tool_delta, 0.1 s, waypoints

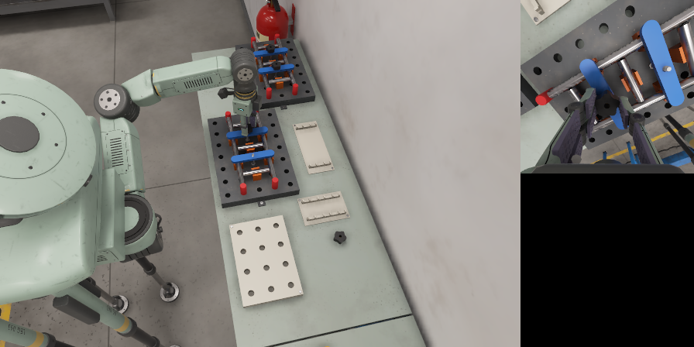R -45 901 773, 0 100 0, -31 0 -95, 33. Base. Camera 1006, 0 84 55, 100 0 0

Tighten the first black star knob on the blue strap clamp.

R500499500500500601467 B500500500
